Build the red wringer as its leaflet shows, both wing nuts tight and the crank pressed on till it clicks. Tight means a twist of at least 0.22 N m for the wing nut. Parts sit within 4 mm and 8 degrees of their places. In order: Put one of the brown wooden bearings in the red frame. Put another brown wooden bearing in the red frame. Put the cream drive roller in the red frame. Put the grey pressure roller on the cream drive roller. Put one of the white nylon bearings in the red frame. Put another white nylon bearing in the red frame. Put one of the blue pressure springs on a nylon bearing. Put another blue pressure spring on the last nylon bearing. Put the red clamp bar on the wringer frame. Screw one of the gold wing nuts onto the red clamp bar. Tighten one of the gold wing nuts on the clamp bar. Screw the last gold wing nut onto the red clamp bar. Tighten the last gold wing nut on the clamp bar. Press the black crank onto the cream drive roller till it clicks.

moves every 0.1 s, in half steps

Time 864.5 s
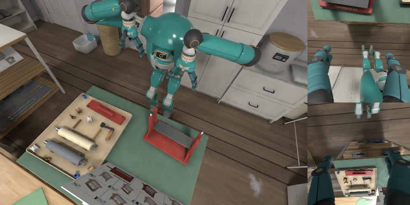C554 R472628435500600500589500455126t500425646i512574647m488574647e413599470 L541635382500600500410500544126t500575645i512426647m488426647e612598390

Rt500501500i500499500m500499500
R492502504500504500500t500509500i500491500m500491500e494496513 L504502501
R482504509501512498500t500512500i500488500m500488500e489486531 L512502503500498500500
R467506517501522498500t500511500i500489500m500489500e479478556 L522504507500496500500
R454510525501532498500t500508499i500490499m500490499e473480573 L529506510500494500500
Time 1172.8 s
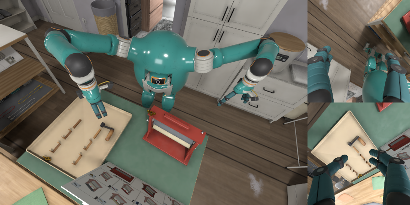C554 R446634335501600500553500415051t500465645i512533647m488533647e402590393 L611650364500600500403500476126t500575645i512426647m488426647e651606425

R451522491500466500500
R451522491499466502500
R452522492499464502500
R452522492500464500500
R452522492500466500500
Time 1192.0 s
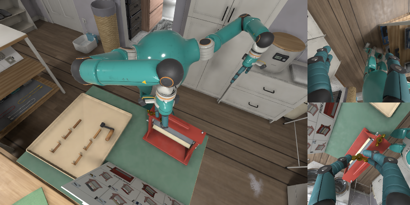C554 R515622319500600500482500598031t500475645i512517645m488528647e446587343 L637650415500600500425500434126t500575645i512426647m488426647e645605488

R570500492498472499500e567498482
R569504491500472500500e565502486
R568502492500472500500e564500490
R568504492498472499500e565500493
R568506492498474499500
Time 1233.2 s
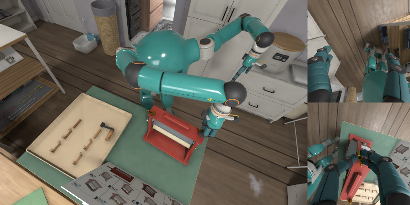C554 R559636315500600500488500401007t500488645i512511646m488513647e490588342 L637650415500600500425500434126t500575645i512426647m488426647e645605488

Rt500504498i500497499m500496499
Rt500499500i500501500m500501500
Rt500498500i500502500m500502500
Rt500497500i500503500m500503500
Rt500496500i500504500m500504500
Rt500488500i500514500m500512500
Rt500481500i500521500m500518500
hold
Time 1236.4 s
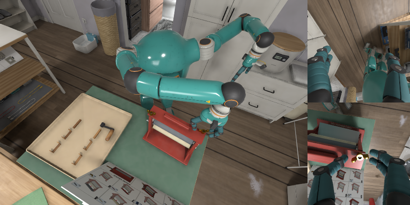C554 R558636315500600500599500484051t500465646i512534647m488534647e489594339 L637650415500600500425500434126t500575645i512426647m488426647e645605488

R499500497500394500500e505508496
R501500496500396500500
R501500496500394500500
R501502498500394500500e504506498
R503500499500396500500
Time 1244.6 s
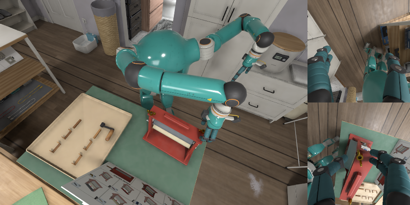C554 R559636315500600500492500400052t500465646i512534646m488534647e490588342 L637650415500600500425500434126t500575645i512426647m488426647e645605488

R497500501500410500500
R498502499500396500500
R498502499500396500500e497512493
R498502499502394501500
R498498499502394501500e499508497
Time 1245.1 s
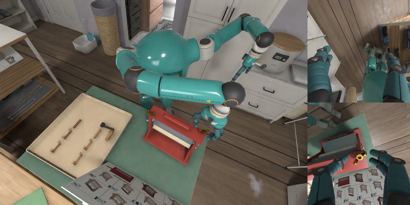C554 R558636315500600500579500439052t500465646i512534646m488534647e489592340 L637650415500600500425500434126t500575645i512426647m488426647e645605488

R498500499500394500500
R498500496500396500500
R498502496500394500500e501508496
R499500497500394500500
R499498497500394500500
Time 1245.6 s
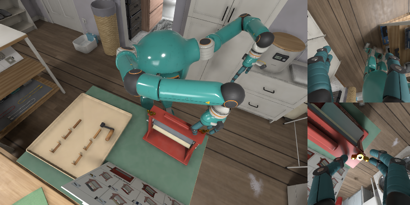C554 R558636314500600500594500534052t500465646i512534646m488534647e489595339 L637650415500600500425500434126t500575645i512426647m488426647e645605488

R501500498500394500500
R502500497500396500500e503506499
R503500499501394503500
R503500499499394502500
R503504499500402500500
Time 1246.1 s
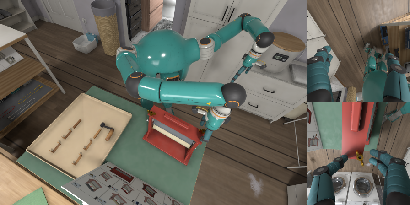C554 R558636314499600500524500597052t500465646i512534646m488534647e491598338 L637650415500600500425500434126t500575645i512426647m488426647e645605488

R501500498500438500500
R500500500
hold
R500500500500500500500
hold
hold
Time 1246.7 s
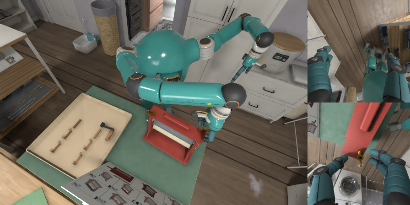C554 R558636314499600500505500600052t500465646i512534646m488534647e491599338 L637650415500600500425500434126t500575645i512426647m488426647e645605488

Rt500504500i500496501m500495500
Rt500505500
Rt500505500i500495500m500494500
Rt500505500i500495500m500494500
Rt500505500i500494500m500494500
Rt500505500i500495500m500494500
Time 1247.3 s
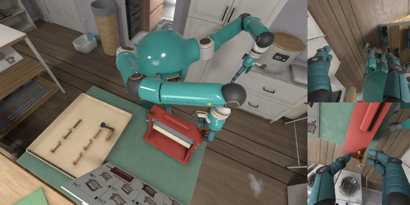C554 R558636314499600500505500600038t500472646i512527647m488526647e491599338 L637650415500600500425500434126t500575645i512426647m488426647e645605488

Rt500505500i500495500m500494500
Rt500505500i500495500m500494500
Rt500505500i500495500m500494500
Rt500505500i500495500m500494500
Rt500505500i500495500m500494500
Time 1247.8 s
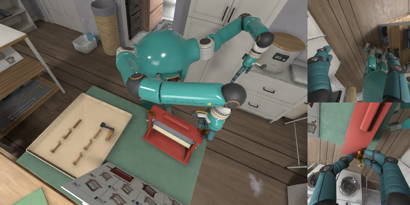C554 R558636314499600500505500600022t500479646i512520647m488517647e491599338 L637650415500600500425500434126t500575645i512426647m488426647e645605488

Rt500505500i500495500m500494500
Rt500505500i500495500m500494500
Rt500505500i500495500m500499499
Rt500505500i500494500
Rt500505500i500494500
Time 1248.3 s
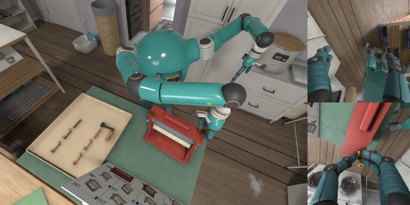C554 R558636314499600500505500600010t500486646i512513647m488514647e491599338 L637650415500600500425500434126t500575645i512426647m488426647e645605488

Rt500501499i500499499m500497499
Rt500508496i500493497m500490497
Rt500517491i500487493m500484493
Rt500522488i500482491m500480491
hold
Ri500484493
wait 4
R500496500
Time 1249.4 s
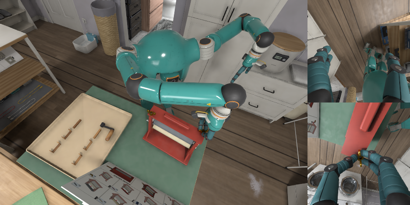C554 R558636314499600500506500600005t500489644i512511646m488512646e491599338 L637650415500600500425500434126t500575645i512426647m488426647e645605488

Re501490503
hold
hold
hold
R500496500500544500500
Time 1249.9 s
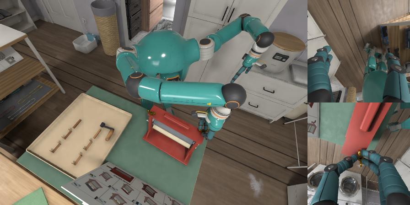C554 R558636314499600500510500600005t500489644i512510646m488512646e491598338 L637650415500600500425500434126t500575645i512426647m488426647e645605488

R499496502500590500500
R499496502498606499500e496490502
R499496502498606499500
R499496502500606500500e497486505
R499496502500606500500
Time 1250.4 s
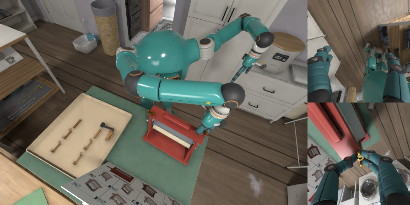C554 R558636314499600500588501547005t500489644i512510646m488513646e490596339 L637650415500600500425500434126t500575645i512426647m488426647e645605488

R501496503500606500500
R502496501498606499500e497488505
R502496501498606499500
R502496501500606500500
R502496501500606500500e504486505
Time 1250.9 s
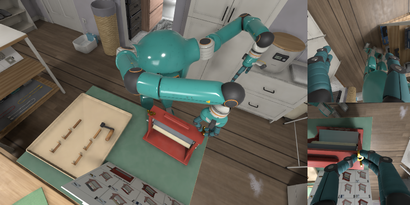C554 R558636315500600500587501451005t500489644i512510646m488512646e489594339 L637650415500600500425500434126t500575645i512426647m488426647e645605488

R503496499500606500500
R503496499498606499500e503484507
R503496499498606499500 Le500504500
R501496498500606500500e502486508
R501496498500600500500i500487494m500480491
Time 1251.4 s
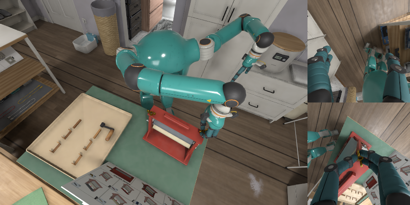C554 R559636315500600500506500400005t500489644i512509646m488513647e490590341 L637650415500600500425500434126t500575645i512426647m488426647e645605488

R501496498500562500500
R498496499500522500500
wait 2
Rt500515493i500490496m500485494
Rt500505498i500497499m500495498
Rt500499500i500501500m500501500
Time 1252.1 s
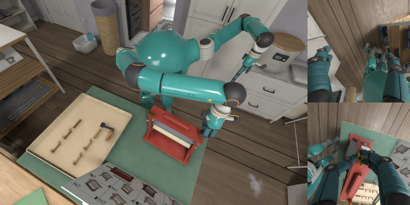C554 R559636315500600500488500401006t500488645i512510646m488513647e490589342 L637650415500600500425500434126t500575645i512426647m488426647e645605488

Rt500498500i500502500m500502500
Rt500498500i500503500m500503500
Rt500497500i500504500m500504500
Rt500487500i500514500m500511500
Rt500479500i500524500m500518500
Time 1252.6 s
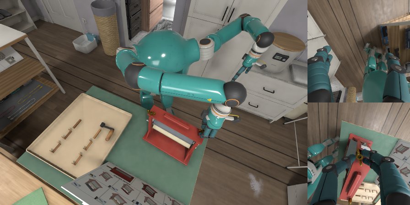C554 R558636315500600500488500401018t500482645i512516646m488519647e490589342 L637650415500600500425500434126t500575645i512426647m488426647e645605488

Rt500483500i500519500
Ri500511500
Ri500503500
hold
hold
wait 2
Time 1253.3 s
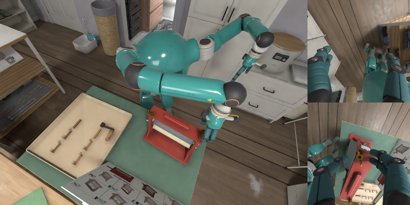C554 R558636315500600500488500401052t500465645i512534647m488534647e490589342 L637650415500600500425500434126t500575645i512426647m488426647e645605488

R500500500500456500500
R497500501500412500500e496508495
R497500501500396500500
R498498499500394500500e495508497
R498500499500394500500
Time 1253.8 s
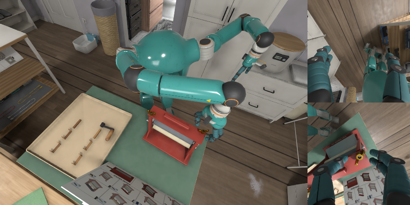C554 R558636315500600500565500424052t500465645i512534647m488534647e490591341 L637650415500600500425500434126t500575645i512426647m488426647e645605488

R498500499500394500500
R497500498502394501500e501510496
R498500499502394501500
R501500498500396500500
R501502496500396500500e502510497
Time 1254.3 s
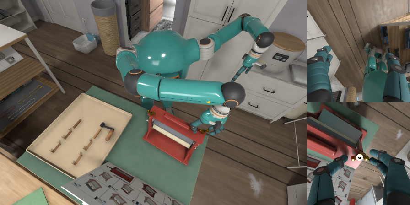C554 R558636314500600500599500514052t500465645i512534647m488534647e490595339 L637650415500600500425500434126t500575645i512426647m488426647e645605488

R501500496500394500500
R499500497500394500500
R501500498500394500500e507506497
R503500499500394500500
R503500499500394500500
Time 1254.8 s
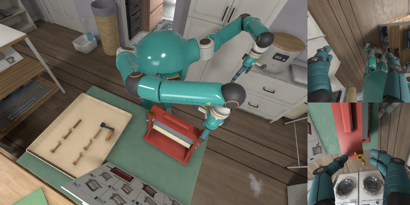C554 R558636314500600500541500591052t500465645i512534647m488534647e490597338 L637650415500600500425500434126t500575645i512426647m488426647e645605488

R501500498499402502500e504502501
R503500499500440500500
R503498499500478500500
hold
hold
Rt500504500i500496500m500495500
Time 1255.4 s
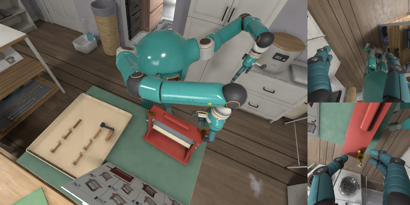C554 R559636314499600500505500600052t500465645i512534647m488534647e491598339 L637650415500600500425500434126t500575645i512426647m488426647e645605488

Rt500505500i500495500m500494500
Rt500505500i500495500
Rt500505500i500495500m500494499
Rt500505500i500495500m500494499
Rt500505500i500495500m500494500
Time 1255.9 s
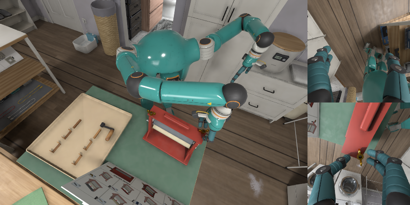C554 R559636314499600500505500600037t500472645i512527647m488526646e491598339 L637650415500600500425500434126t500575645i512426647m488426647e645605488

Rt500505500i500495500m500495500
Rt500505500i500495500m500495500
Rt500505500i500495500m500495500
Rt500505500i500495500m500495500
Rt500505500i500495500m500495500
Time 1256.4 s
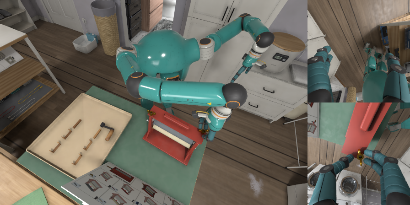C554 R559636314499600500505500600023t500480645i512520647m488518647e491598339 L637650415500600500425500434126t500575645i512426647m488426647e645605488

Rt500505500i500495500m500495500
Rt500505500i500495500m500495500
Rt500505500i500495500m500495500
Rt500505500i500495500m500500499
Rt500505500i500498500m500501500
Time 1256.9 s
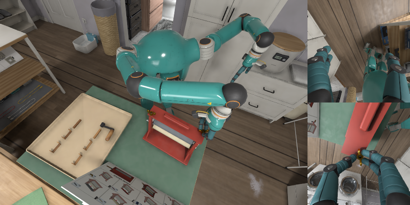C554 R559636314499600500505500600010t500487646i512514647m488514647e491598339 L637650415500600500425500434126t500575645i512426647m488426647e645605488

Rt500505498i500496498m500495498
Rt500515492i500487494m500484494
Rt500525485i500478489m500476489
R500500500t500527483i500476488m500475488
Rm500475488
Ri500478490
hold
Rt500525485
hold
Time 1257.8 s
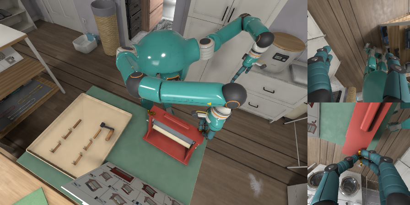C554 R558636314499600500505500600004t500491644i512511646m488512646e491597338 L637650415500600500425500434126t500575645i512426647m488426647e645605488

R502502501500504500500
R500502500500526500500
R499502502500548500500
R500502500500558500500t500521488i500479489m500473486
R500504500500560500500t500520488m500475487
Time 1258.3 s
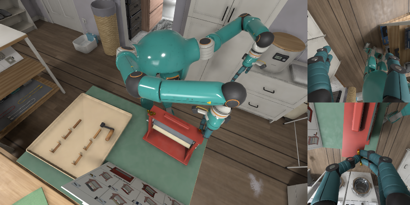C554 R558635314499600499535501594000t500496641i512509646m488512647e491597339 L637650415500600500425500434126t500575645i512426647m488426647e645605488

R500504500501562498500
R500504500501562498500e494494501
R500504500503560499500
R500504500503562499500
R500504500500562500500
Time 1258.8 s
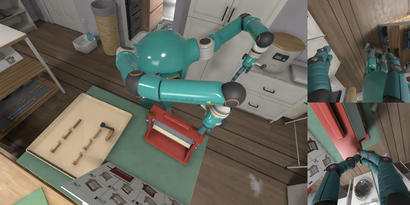C554 R558635314499600500580501560000t500496641i512509646m488512647e490596339 L637650415500600500425500434126t500575645i512426647m488426647e645605488

R500504500500560500500
R500504500501560498500e494494501
R500504500501562498500
R500504500501562498500
R500504500501562498500
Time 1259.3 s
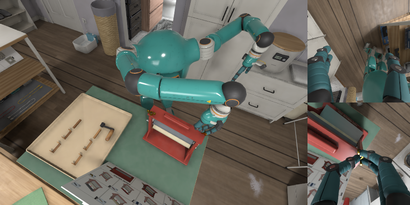C554 R558635315499600500600501507000t500496641i512509646m488512647e490595339 L637650415500600500425500434126t500575645i512426647m488426647e645605488

R500504500499562497500e496492499
R500504500498562499500
R500504500500562500500
R500504500501562498500
R500504500499560497500
